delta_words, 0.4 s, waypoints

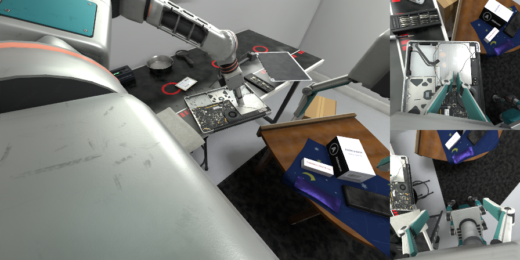R 274 257 191, 0 100 0, 61 0 -80, 144. L 192 467 537, 41 91 6, 16 0 -99, 10. Camera 511, 0 78 63, 100 0 0

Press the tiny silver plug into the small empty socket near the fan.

R right 0 L left 7 down 1 near 5 ccw 1 close 3
